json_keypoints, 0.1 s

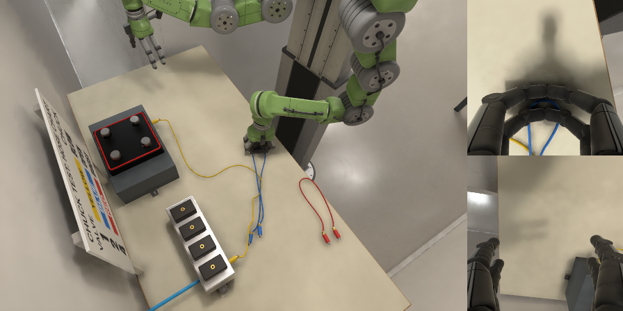R 377 -416 186, 0 0 -100, 0 100 0, 126, tips 18 -74 147, 18 74 147, -18 74 147, -18 -74 147. L 257 84 -2, 0 1 -100, -82 57 0, 0, tips 18 8 130, 18 -4 131, -18 -6 131, -18 6 131. Base. Camera 700 440 895, -34 -38 -86, -76 65 1
{"right": {"points": [377.3, -416.0, 306.4, 377.3, -488.9, 186.4, 377.3, -342.8, 186.5], "thumb": [18.4, -73.8, 146.7], "index": [18.4, 73.6, 146.7], "middle": [-18.4, 73.6, 146.7], "ring": [-18.4, -73.6, 146.7]}, "left": {"points": [257.1, 83.3, 117.9, 249.2, 89.9, -2.1, 265.6, 78.6, -2.1], "thumb": [18.2, 7.8, 130.4], "index": [18.4, -4.1, 130.6], "middle": [-18.4, -5.5, 131.2], "ring": [-18.4, 5.6, 131.1]}, "base": [0.0, 0.0, 0.000]}

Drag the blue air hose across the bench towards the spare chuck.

{"right": {"points": [377.1, -415.7, 306.5, 377.2, -488.7, 186.5, 377.2, -342.6, 186.6]}, "left": {"points": [253.5, 78.4, 117.6, 245.6, 84.0, -2.5, 262.2, 72.8, -2.4], "thumb": [18.2, 4.3, 128.3], "index": [18.4, 1.2, 127.4], "middle": [-18.4, 1.6, 127.6], "ring": [-18.4, -1.4, 127.6]}, "base": [0.0, -0.1, 0.000]}
